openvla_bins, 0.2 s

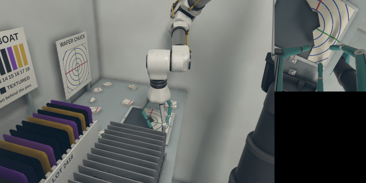R 89 146 794, 7 84 54, 94 13 -32, 61, tips 0 -37 200, 31 19 200, -32 19 200. Base. Camera 1337, 1 -88 -47

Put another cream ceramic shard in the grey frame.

122 119 143 130 180 161 88 128 128 128 128 128 128 128 128 128 128 128 128
